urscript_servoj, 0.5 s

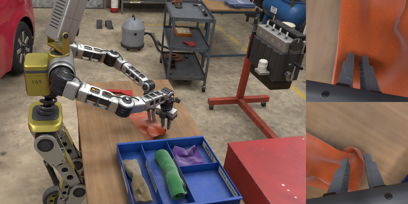R joints 70 17 -73 52 69 -80 -9, 591 -133 59, 9 7 -99, 67 -74 1, 27. L joints 75 9 -100 58 91 -55 -41, 544 -9 17, 10 -29 -95, -99 -3 -9, 11. Torso joints 434. Base. Camera 67 -1705 1130, 24 84 -49, 97 -23 7
servoj([1.2175, 0.2929, -1.2803, 0.9123, 1.2054, -1.3958, -0.1588]) # right
rq_move(193) # right
servoj([1.3091, 0.1654, -1.7460, 1.0122, 1.5929, -0.9582, -0.7235]) # left
rq_move(229) # left
set_torso([0.434])
set_base([0.000, 0.000, 0.0000])

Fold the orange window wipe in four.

servoj([1.2276, 0.1826, -1.2903, 0.6916, 1.2254, -1.3501, -0.5818]) # right
rq_move(207) # right
servoj([1.3044, 0.1623, -1.7479, 1.0079, 1.5915, -0.9549, -0.7245]) # left
rq_move(228) # left
set_base([0.000, 0.000, 0.0001])
